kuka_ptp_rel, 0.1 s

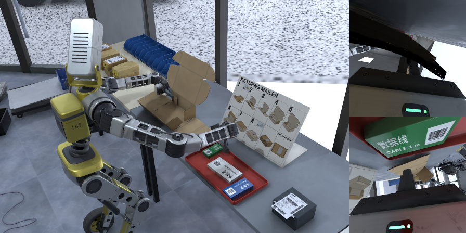R joints 68 58 -76 60 -45 83 -97, 496 -309 857, -1 79 -61, -100 -1 0, 0. L joints 51 27 -43 48 129 -80 88, 558 110 868, 1 -99 -16, 100 1 -3, 6. Torso joints 346. Base. Camera -350 -1436 1948, 42 71 -57, 83 -55 -7

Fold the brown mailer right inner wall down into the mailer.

R: PTP_REL {A1 0.00, A2 -0.03, A3 0.00, A4 -0.07, A5 0.00, A6 0.02, A7 -0.02}
R: GRIP(0.2)
L: PTP_REL {A1 0.41, A2 0.44, A3 0.21, A4 1.24, A5 -0.06, A6 0.25, A7 1.39}
